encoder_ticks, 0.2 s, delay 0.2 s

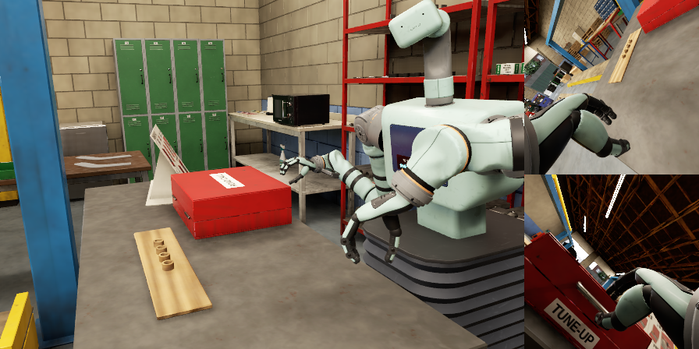R joints -15 3 81 121 131 -88 -34, 203 -523 108, 78 -1 -62, 62 0 78, 34, tips 13 16 104, 17 63 105, 4 63 105. L joints 65 100 -55 131 102 -54 34, 428 263 166, 0 0 -100, -83 56 0, 38, tips 13 -14 105, 18 -65 105, 3 -65 105. Torso joints 230. Base. Camera 823 778 448, -36 -91 -22, -93 38 -3
1876,2078,2968,3429,3543,1045,1663,34,13,16,104,17,63,105,4,63,105,2786,3181,1425,3533,3208,1437,2437,38,13,-14,105,18,-65,105,3,-65,105,230,0,0,2048

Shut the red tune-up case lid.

1869,2080,2975,3432,3556,1042,1669,34,13,17,104,18,63,105,3,63,106,2785,3181,1425,3533,3207,1437,2437,39,13,-14,105,18,-65,106,3,-64,105,230,0,0,2048
